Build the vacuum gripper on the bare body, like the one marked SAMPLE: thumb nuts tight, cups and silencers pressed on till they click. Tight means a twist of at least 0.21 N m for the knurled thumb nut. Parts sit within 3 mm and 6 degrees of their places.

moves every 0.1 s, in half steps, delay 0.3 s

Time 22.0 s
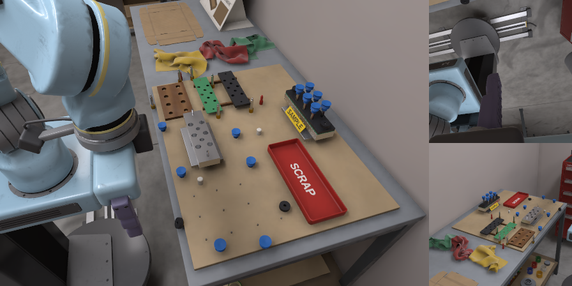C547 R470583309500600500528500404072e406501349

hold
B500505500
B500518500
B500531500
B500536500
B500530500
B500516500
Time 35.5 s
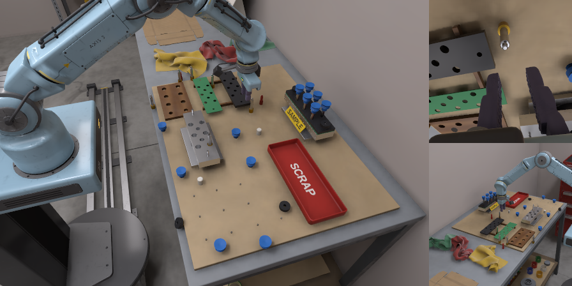C547 R523650448500600500529500404025e467552410

R500500500500500500497
R506508501
R515518502
R520528502
R522530502
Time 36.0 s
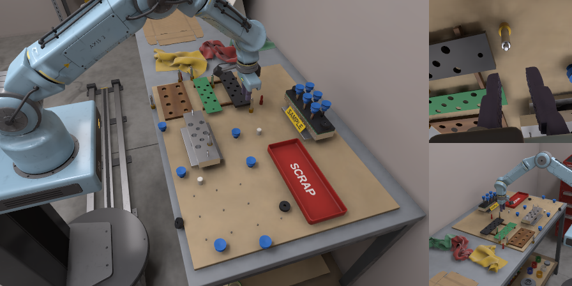C547 R523650448500600500529500404025e468552410

R520530502
R516526500
R510520499
R507514497
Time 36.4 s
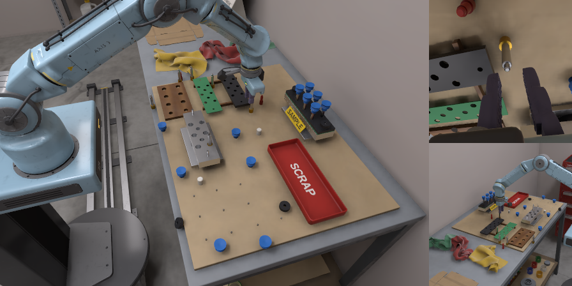C547 R526654448500600500529500404022e470558411

hold
R501504498
R500500500501500498477
hold
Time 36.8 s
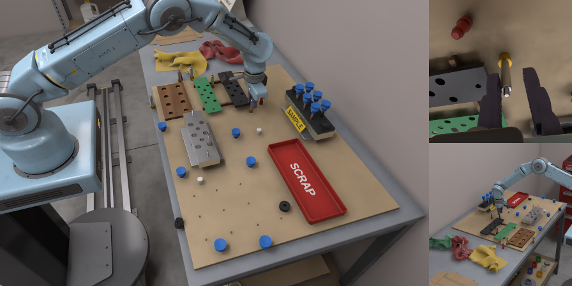C547 R529659448500600500529500404022e472563411

hold
hold
hold
hold
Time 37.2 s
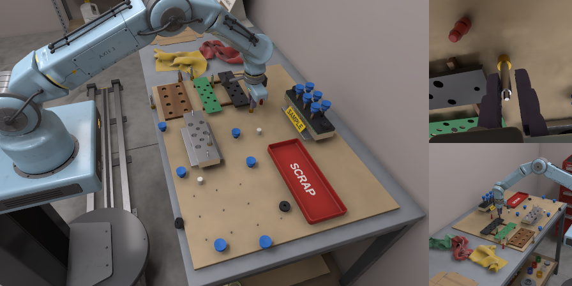C547 R530660448501600500529500404009e472563411

hold
R498490499
R496476495
R482472480
R462476461
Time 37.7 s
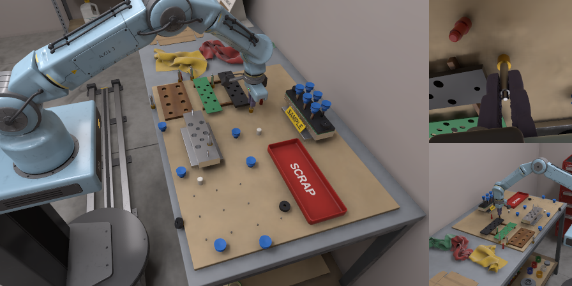C547 R530660448501600500529500404008e472563411

R447478448
R436478436
R431478431e470432452
R429476428
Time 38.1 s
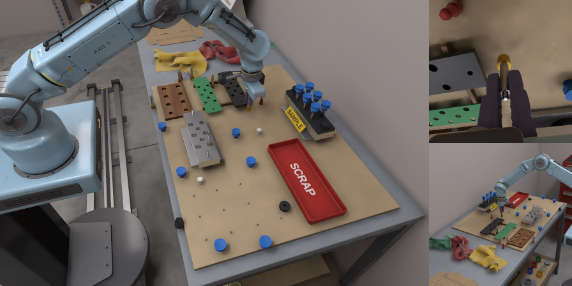C547 R526655444501600500529500404008e470555408

R431474429
R430474430499500502500
R431476431
R437478437
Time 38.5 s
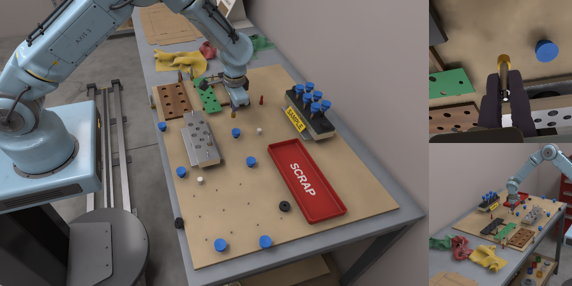C547 R511650429501600500529500404008e463540398

R451484450
R462490461
R475502476
R487512490
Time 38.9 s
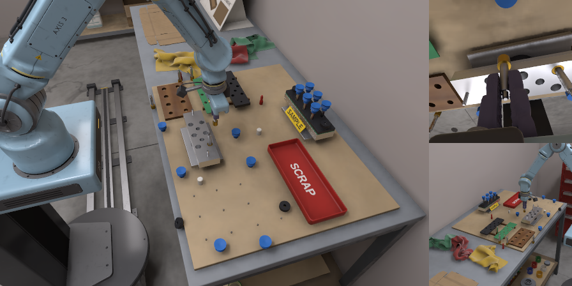C547 R497645414501600500529500404008e454528390

R497514498
hold
hold
hold
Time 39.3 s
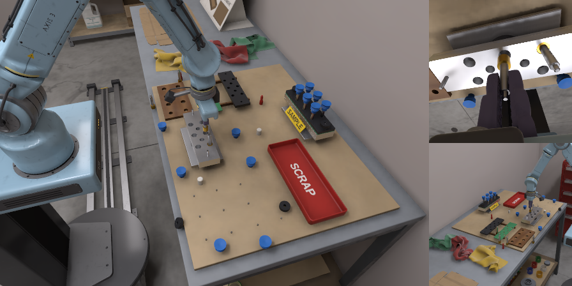C547 R491645409501600500529500404008e452525387

hold
R501504498
R501508498
R501510498
R500510500
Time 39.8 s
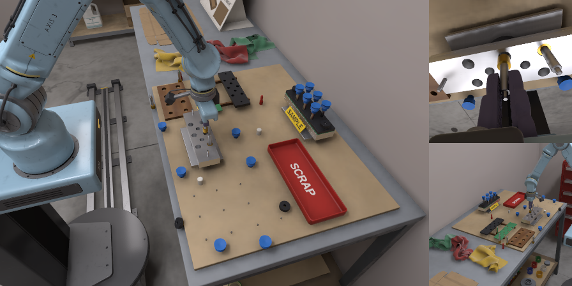C547 R491646409500600500529500404008e452525387

R500510500
R500512500
R500512500
R500512500
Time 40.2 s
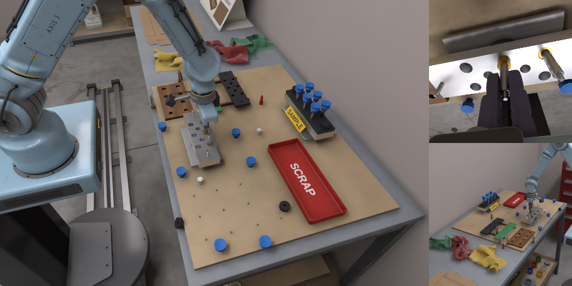C547 R491648408500600500529500404008e453527388

R500510500
hold
hold
R500502500500500500514
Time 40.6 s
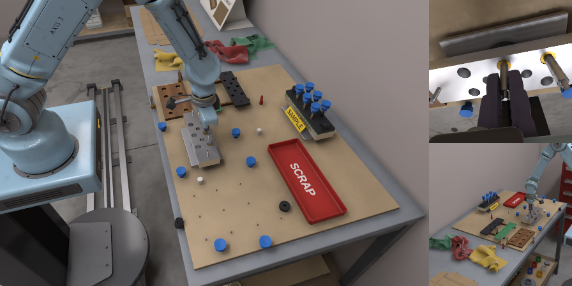C547 R491650408500600500529500404008e455528388

R500502500500500500512
hold
hold
hold
R500498504
